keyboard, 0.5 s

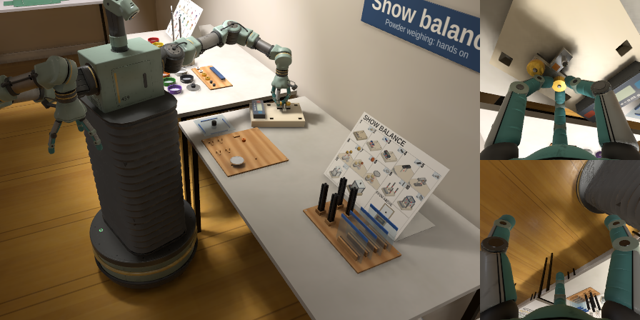R -504 724 1120, 0 100 0, 77 0 64, 142, tips 0 -82 147, 71 41 147, -71 41 147. L 219 963 1884, -1 100 0, -31 0 -95, 17, tips 0 16 146, 14 -11 145, -12 -7 145. Base. Camera 1029, 1 58 82, 100 -2 0

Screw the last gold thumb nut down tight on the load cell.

L> e7 z3 index 2 2 0 middle -1 0 0
